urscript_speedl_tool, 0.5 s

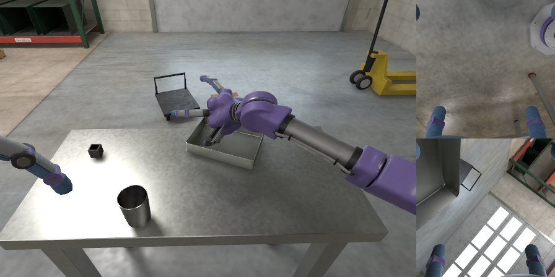R -9 447 689, -50 46 73, -5 -86 51, 195, tips 0 -110 179, 109 0 179, 0 109 179, -109 0 179. L -288 246 148, 0 100 0, 86 0 52, 195, tips 0 110 179, 110 0 179, 0 -110 179, -110 0 179. Camera 576, 0 64 77, 100 0 0

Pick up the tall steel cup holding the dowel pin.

speedl(in_tool([0.088, -0.045, -0.042, 0.46, -0.08, 0.06]), a=5) # right
rq_move(0) # right
set_thumb([0.000, 0.000, 0.000]) # right
set_index([0.000, 0.000, 0.000]) # right
set_middle([0.000, 0.000, 0.000]) # right
set_ring([0.000, 0.000, 0.000]) # right
speedl(in_tool([0.000, 0.000, 0.000, 0.00, 0.00, 0.00]), a=5) # left
rq_move(0) # left
set_thumb([0.000, 0.000, 0.000]) # left
set_index([0.000, 0.000, 0.000]) # left
set_middle([0.000, 0.000, 0.000]) # left
set_ring([0.000, 0.000, 0.000]) # left
